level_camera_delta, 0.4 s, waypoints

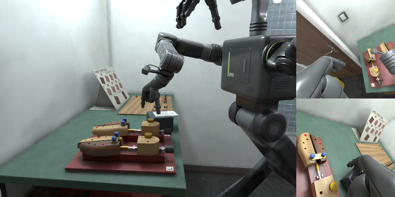R 10 217 786, 0 100 0, -59 0 80, 64, tips 15 -6 124, 15 103 125, 6 44 75, -10 40 66, -22 40 59. L 142 -83 572, 0 100 0, 97 0 26, 96, tips 15 12 123, 21 -106 124, 4 -106 125, -13 -107 122, -28 -104 102. Base. Camera 361, 0 22 98, 100 0 0

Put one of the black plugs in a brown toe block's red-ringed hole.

R493503595499485500473t501520500i500480500m500500500r500500500l500500500 L500500501
